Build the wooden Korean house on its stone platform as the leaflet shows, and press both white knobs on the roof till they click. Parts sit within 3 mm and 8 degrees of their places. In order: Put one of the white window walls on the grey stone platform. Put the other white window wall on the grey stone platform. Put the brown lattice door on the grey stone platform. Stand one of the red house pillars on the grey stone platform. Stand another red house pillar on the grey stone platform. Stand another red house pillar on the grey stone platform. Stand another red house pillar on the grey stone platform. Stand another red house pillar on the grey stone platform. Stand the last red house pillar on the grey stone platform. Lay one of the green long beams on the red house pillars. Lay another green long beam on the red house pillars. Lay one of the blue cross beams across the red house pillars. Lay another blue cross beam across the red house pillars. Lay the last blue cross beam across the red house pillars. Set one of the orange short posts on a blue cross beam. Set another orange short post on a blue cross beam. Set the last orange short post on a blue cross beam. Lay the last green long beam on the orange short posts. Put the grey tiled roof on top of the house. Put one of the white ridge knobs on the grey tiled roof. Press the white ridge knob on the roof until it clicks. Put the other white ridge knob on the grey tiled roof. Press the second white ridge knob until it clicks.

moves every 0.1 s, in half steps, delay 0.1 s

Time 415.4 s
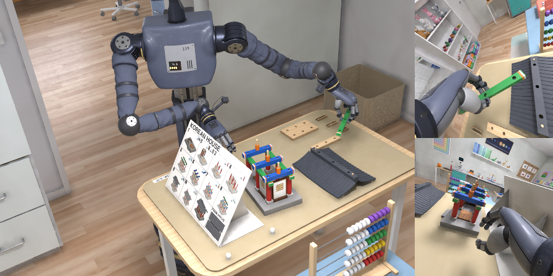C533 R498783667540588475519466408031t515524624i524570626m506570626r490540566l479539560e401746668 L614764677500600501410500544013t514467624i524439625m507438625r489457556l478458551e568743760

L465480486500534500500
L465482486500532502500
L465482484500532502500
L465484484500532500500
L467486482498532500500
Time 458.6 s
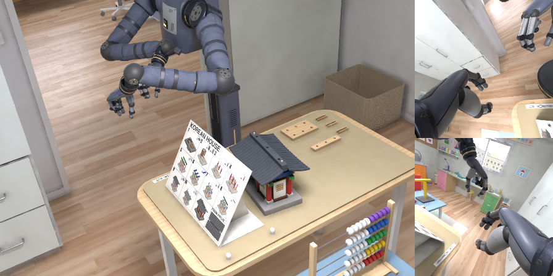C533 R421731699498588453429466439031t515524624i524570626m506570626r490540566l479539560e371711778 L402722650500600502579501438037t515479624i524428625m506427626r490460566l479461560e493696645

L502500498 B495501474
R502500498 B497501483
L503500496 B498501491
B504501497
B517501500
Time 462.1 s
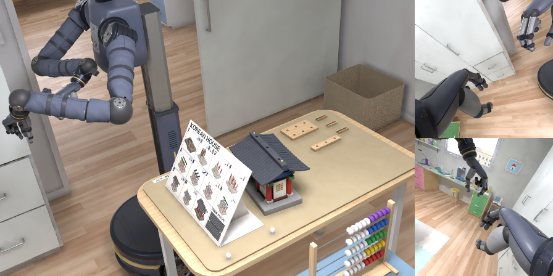C533 R338731666494588453424466445031t515524624i524570626m506570626r490540566l479539560e295711750 L315722619500600502573501431037t515479624i524428625m506427626r490460566l479461560e405696606

B539500500
B527500500
B513500500
B505500503
B506500509
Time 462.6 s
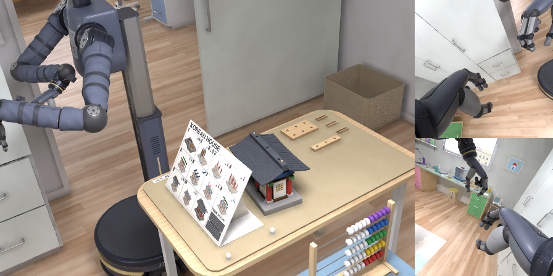C533 R321731658495588453424466445031t515524624i524570626m506570626r490540566l479539560e279711742 L298723611501600502573501432037t515479624i524428625m506427626r490460566l479461560e389696598

B513501519
B520501530
R491504492 L493506493 B526501539
L497504493 B531502547
R502500499 B536502555
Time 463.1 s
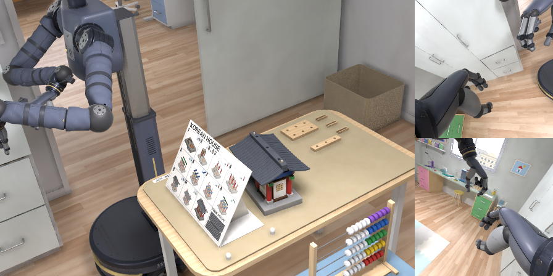C533 R321731650498588453429465439031t515524624i524570626m506570626r490540566l479539560e271711729 L302722601500600501579501438037t515479624i524428625m506427626r490460566l479461560e394696596

B541502560
B545503566
L497502497 B548504573
B550504576
R502500496 B552504577
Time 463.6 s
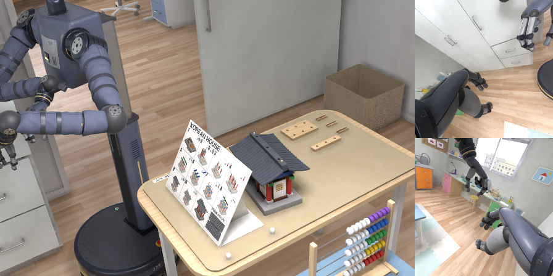C533 R323731628510588454446465423031t515524624i524570626m506570626r490540566l479539560e256711692 L317722575500600501591501459037t515479624i524428625m506427626r490460566l479461560e407695592

L504500500 B554504579
B555504581
B554505581
B553504580
B551504575
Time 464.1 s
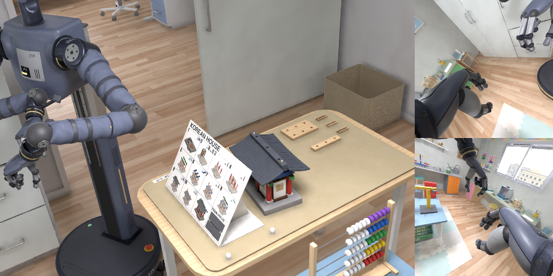C533 R334731600523588459471466411031t515524624i524570626m506570626r490540566l479539560e250711641 L343722548499600501599501488037t515479624i524428625m506427626r490460566l479461560e424695592

B549504572
B546504568
B542503561
B537503554
L498498501 B533502548
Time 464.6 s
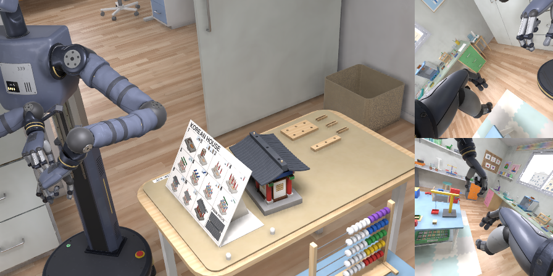C533 R349731578533588466496466406031t515524624i524570626m506570626r490540566l479539560e258711596 L373722531499600501599501515037t515479624i524428625m506427626r490460566l479461560e439695595

B527502540
B521502531
B516501523
L498498505 B510501514
R496500501 L494498502 B505501506
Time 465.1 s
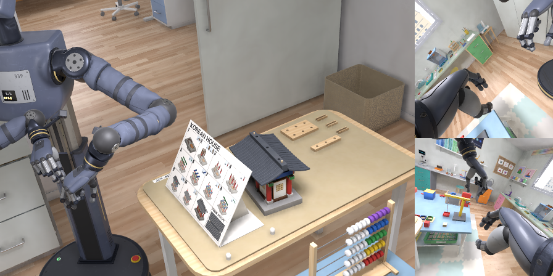C533 R360731569538588471510466407031t515524624i524570626m506570626r490540566l479539560e267711574 L390722525499600501596501529037t515479624i524428625m506427626r490460566l479461560e445695598

B508501502
R497498503 B520501502
B535501500
B547501495
B555500493
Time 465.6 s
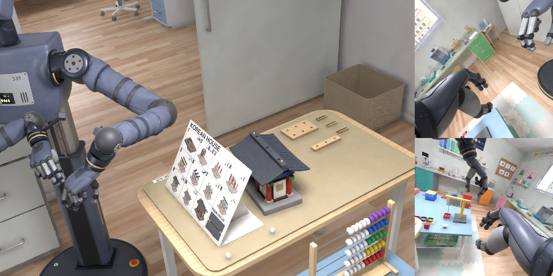C533 R361730563538588471512465407031t515524624i524570626m506570626r490540566l479539560e267711563 L391721520499600500595501531037t515479624i524428625m506427626r490460566l479461560e446696591

B560500492
B561500493
B558499494
B552499494
B543499496
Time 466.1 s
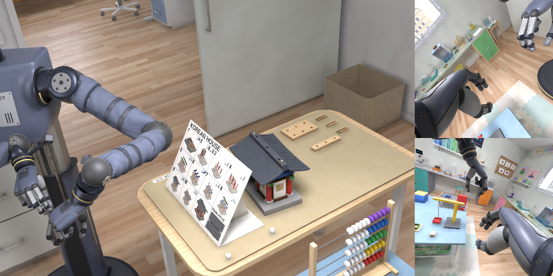C533 R358731526538588472511466407031t515524624i524570626m506570626r490540566l479539560e265711527 L388722483499600501595501530037t515479624i524428625m506427626r490460566l479461560e443696553

B531499497
B517499497
B506499500
B501499506
B502499512
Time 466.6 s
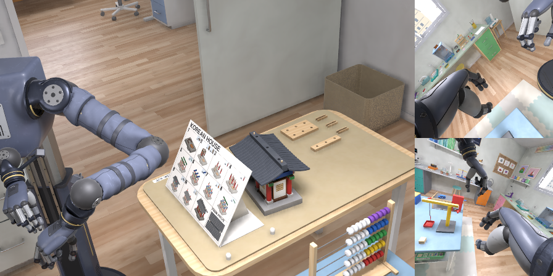C533 R357731514538588472510466407031t515524624i524570626m506570626r490540566l479539560e263711519 L386723470499600502596501529037t515479624i524428625m506427626r490460566l479461560e442696543

B504499518
B506499523
L502504495 B508499527
B510499532
B511500537
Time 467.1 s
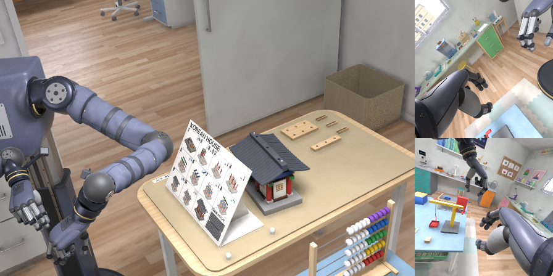C533 R362731515540588474516466407031t515524624i524570626m506570626r490540566l479539560e269711513 L395722473499600501593501536037t515479624i524428625m506427626r490460566l479461560e446696549

B512500541
L502500501 B515500544
R507504496 B517500549
B518500555
L511514482 B518500559
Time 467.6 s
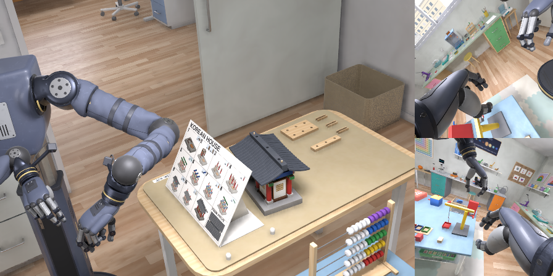C533 R374729518544588480530465411031t515524624i524570626m506570626r490540566l479539560e283711499 L412720482499600500587501550037t515479624i524428625m506427626r490460566l479461560e452696562

B518500563
B519501568
R498502500 B520501572
B521501574
R508504501 L508506501 B522501576
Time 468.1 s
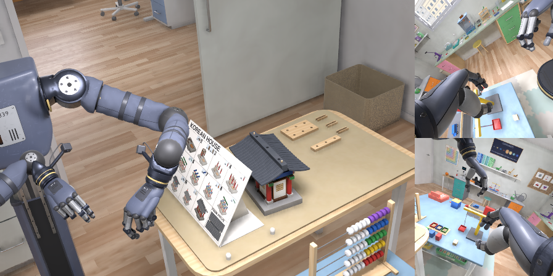C533 R393730521547588491550465421031t515524624i524570626m506570626r490540566l479539560e307711482 L439722495499600500573501569037t515479624i524428625m506427626r490460566l479461560e457697582

B524501581
B525502584
B525502586
B525502587
B526502588
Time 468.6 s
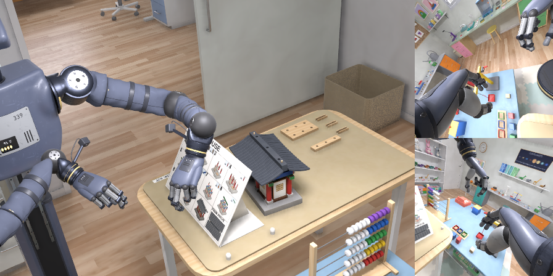C533 R416730534547588506573466441031t515524624i524570626m506570626r490540566l479539560e350711469 L467722524498600500547501588037t515479624i524428625m506427626r490460566l479461560e456697615

B527502590
R504504500 B527502591
L504502498 B528503594
B528503592
B527503589
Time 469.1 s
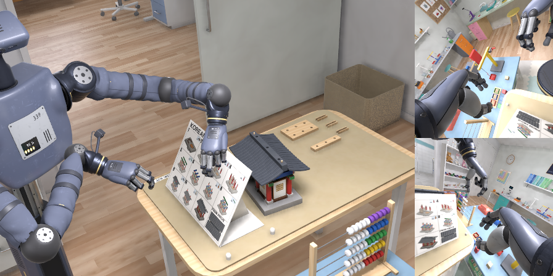C533 R432730552543588520587465465031t515524624i524570626m506570626r490540566l479539560e384711470 L484722558499600499519501598037t515479624i524428625m506427626r490460566l479461560e448697639

B526502588
B526502587
B526503586
B525503585
B524502581
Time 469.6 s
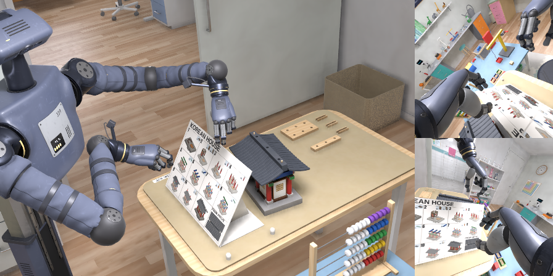C533 R442730577534588533594465494031t515524624i524570626m506570626r490540566l479539560e423711484 L490722599499600499487501599037t515479624i524428625m506427626r490460566l479461560e430697664

B524502578
L504502498 B524502577
B524502577
B522502571
B521502566
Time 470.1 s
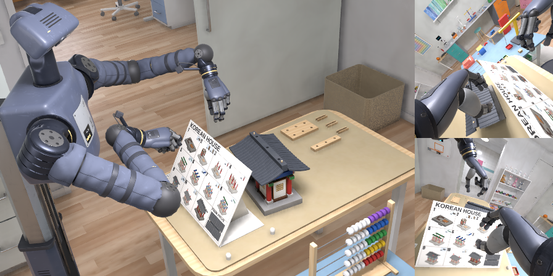C533 R446731602523588541591466523031t515524624i524570626m506570626r490540566l479539560e454711506 L486723638499600498458501591037t515479624i524428625m506427626r490460566l479461560e406696681

B520502562
B518502560
B517501555
L507498484 B516501551
R504502496 B514501549
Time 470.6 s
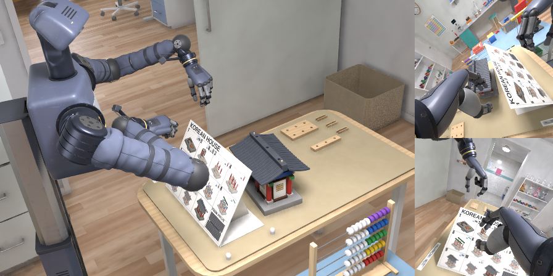C533 R442730620513588545583466543031t515524624i524570626m506570626r490540566l479539560e473711527 L471722663500600498438501579037t515479624i524428625m506427626r490460566l479461560e386696689

B513501545
L498504502 B512501539
B510501534
B509501529
B508501524
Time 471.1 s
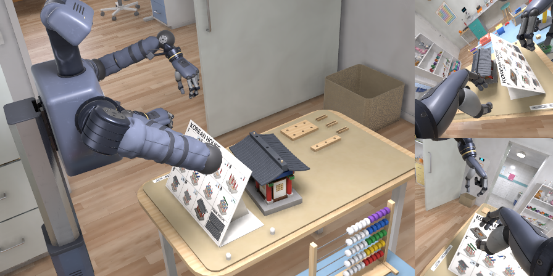C533 R436730633505588547575466557031t515524624i524570626m506570626r490540566l479539560e484711548 L458722681500600498426501567037t515479624i524428625m506427626r490460566l479461560e370696691

L503502496 B506501519
B504501514
L502502498 B502501509
L503500495
R504502493
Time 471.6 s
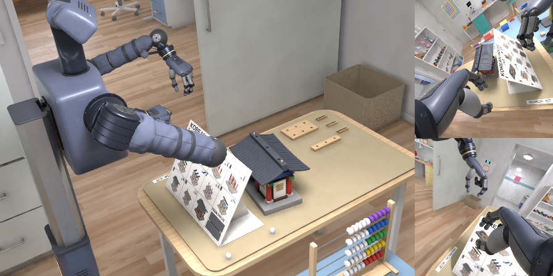C533 R435730637503588547572466561031t515524624i524570626m506570626r490540566l479539560e486711553 L454722686500600498422501563037t515479624i524428625m506427626r490460566l479461560e366696691

hold
hold
hold
R523498491498498500500t500499500 L507504497500500498500t500497501i500503501m500505500 B500500500
R547496482496496499500 L515506495499500494500t500489501i500510501m500511500
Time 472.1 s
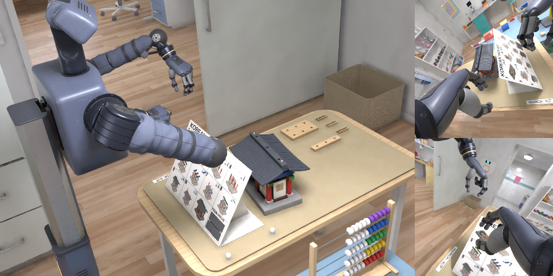C533 R435730637502588547572466561031t515524624i524570626m506570626r490540566l479539560e486711553 L454722686500600498422501563037t515479624i524428625m506427626r490460566l479461560e366696691

R572494473494494499500 L524512493498502491500t501495500i500502500m500503499r500500499l500499499
R584494466494492499500e544462461 L528516492498502491500t500498500i500503500m500503500r499500500l500499500
R590494463492490498500e545454453 L530518492500502492500t500498499i500503499m500502499
R590496463492490498500e540456450 L530518494500502492500t501489498i499509499m500507499r500500499l500500499
R587500460492490498500e532458450 L530518496498502489500t500497500i500504500m500503500r501500500l500501500
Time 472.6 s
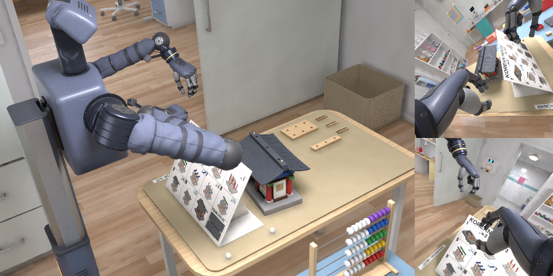C533 R455728629501591541566469568032t515523624i524570626m506570626r490540566l479539560e502700530 L461725685508600497423508564022t515472624i524435625m506435625r490460566l479460559e369700690

R585500460492492498500e525456452 L530516494498502489500t500496499i500502499m500502499
R583500459492492498500e520456455 L530516492498502491500t500490497i499505498m499506498r500499498l500500498
R585500458492490498500e517456459 L528516494498502491500t500499500i500501500m500501500r499500500l500499500
R586502456492490498500e513456460 L528518494498502489500t501494498i499504499m500503499r499500498l500499499
R586500456492490498500e510454463 L528516492498500489500t499507503i501496502m500496502r500500502l500500502
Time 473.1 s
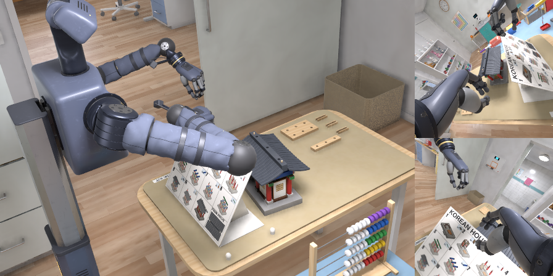C533 R477727618499594534560473576032t515523624i524570626m506570626r490540566l479539560e507687506 L469729684517598495426517565006t516462622i523441624m506441624r490460565l478461558e373705687

R582502453490488498500e507454471 L528516492498500489500t499506502
R580504452490488500500e503456476 L528516494500502490500
R580504452490490500500 L530516494498502491500i500499500
R583506451490490498500 L528518494498502491500
R581510449490488498500 L528518492498502489500
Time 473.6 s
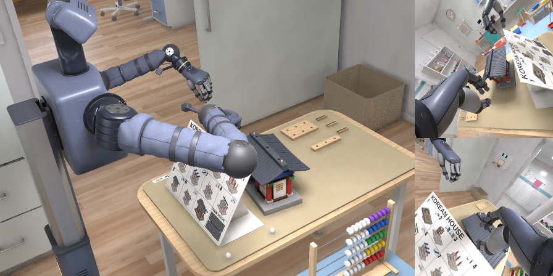C533 R496727607498596527552478583032t515523624i524570626m506570626r490540566l479539560e505676491 L476733684526596493428524565015t515468625i524438626m506438625r490459566l478461560e376708685

R580508446490488498500 L528516494500502490500
R574510445488488497500 L530518496498502491500
R570512442488486497500e504466501 L530518496498502489500
R565514437488486497500e502470500 L530518494498502489500
R560518432486486497500 L530518494500500492500
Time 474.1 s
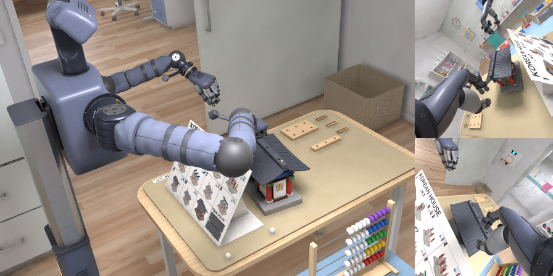C533 R519730591498599516541486590032t515523624i524570626m506570626r490540566l479539560e501666479 L484738683536593490433533566016t515469625i524438625m506438625r490459566l478461560e382713681

R553532428486486497500 L528514494500500492500
R545548426488486499500 L526516494498502489500
R540558433490488500500 L528516496498502489500
R536568442490488498500 L528518494498502491500
R527578451490488498500 L528516496498502491500
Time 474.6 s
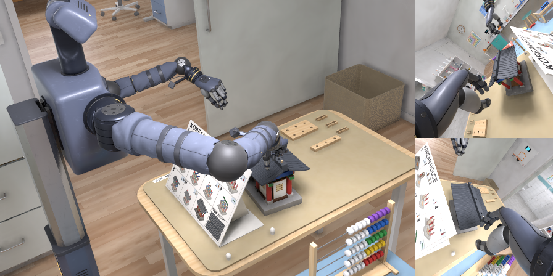C533 R530739575499600506532494595032t515523624i524570626m506570626r490540566l479539560e499667475 L491741682543590489436539567016t515469625i524438625m506438625r490459566l478461560e386715678

R521584460490490498500 L528516496498502489500
R514590476494492499500e520522537 L528516494500502490500
R506596493496496499500 L528518494500500490500
R502598500 L530518494498500489500
R500596502 L530518494498502491500
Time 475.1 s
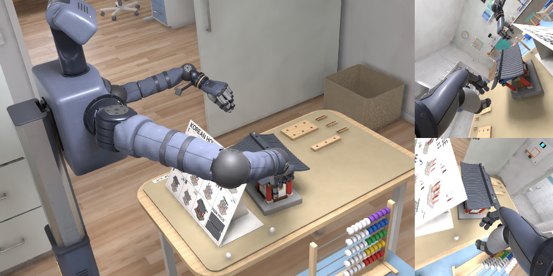C533 R533761567500600500525500597032t515523624i524570626m506570626r490540566l479539560e500674479 L499745681551585487442546567016t515469625i524438625m506438625r490459566l478461560e392719674

R500596502 L528518494498502491500
R501596504 L528518492498502489500
R503596505 L528518494498502489500
R505594503 L525518497500502492500
R506576501e503536550 L519512498499500494500
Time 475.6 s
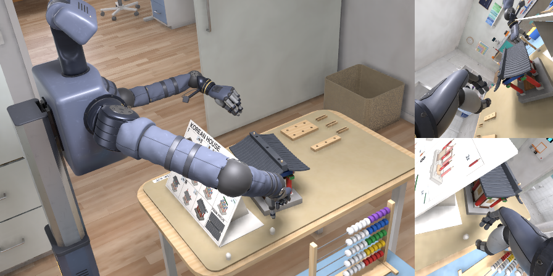C533 R531786569500600499525501597032t515523624i524570626m506570626r490540566l479539560e501689488 L507749681559579484448553567016t515469625i524438625m506438625r490459566l478461560e400720669

R506554501 L513506497499500496500
R509530498 L505502497500500498500
L501502496
hold
hold
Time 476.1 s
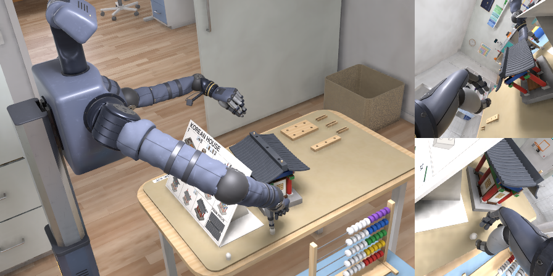C533 R530796571501600499525501597032t515523624i524570626m506570626r490540566l479539560e499697492 L510751681562577483450555567016t515469625i524438625m506438625r490459566l478461560e404719668

R511510496
hold
L499502496
R511512496 L499504494
hold
hold
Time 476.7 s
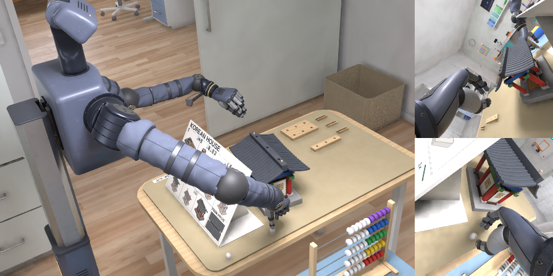C533 R531797571501600499525501597032t515523624i524570626m506570626r490540566l479539560e499697492 L510751680561577483450555567016t515469625i524438625m506438625r490459566l478461560e404719667

hold
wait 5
R507520495
R506530493
R504538493
R506540493
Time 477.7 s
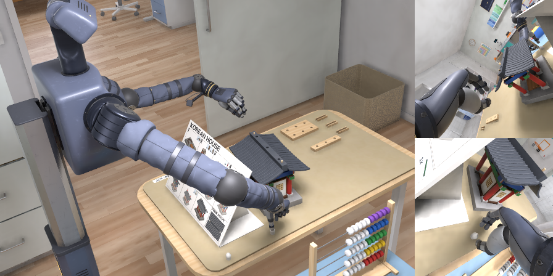C533 R530799570501600499525501597032t515523624i524570626m506570626r490540566l479539560e498700492 L510751680561577483450555567016t515469625i524438625m506438625r490459566l478461560e404719667

R505540497
R507538497
R509530496
R509524496
hold
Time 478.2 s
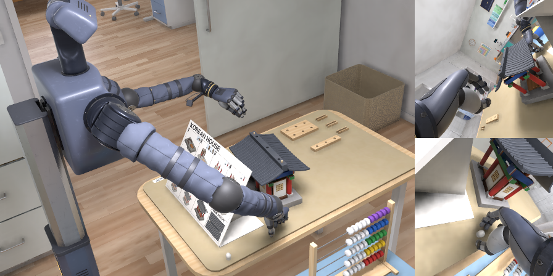C533 R529806570500600499525501597032t515523624i524570626m506570626r490540566l479539560e495706495 L510751680561577483450555567016t515469625i524438625m506438625r490459566l478461560e404719667

hold
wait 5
R507510497
hold
R507512497
Rt500503500i500496500m500496500
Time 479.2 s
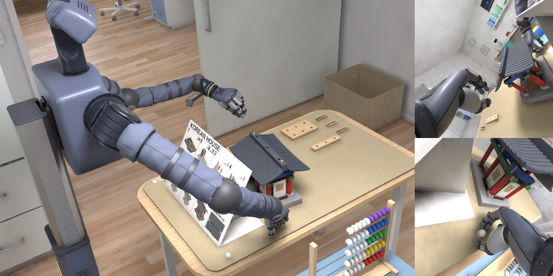C533 R530807570501600499525501597032t515523624i524570626m506570626r490540566l479539560e494707495 L510751680561577483450555567016t515469625i524438625m506438625r490459566l478461560e404719667

Rt500511500i500488500m500488500
Rt500512500i500489500
Rt500507500i500493499m500494499
Rt500504500m500498499
Rt501502499i500497499m500498499
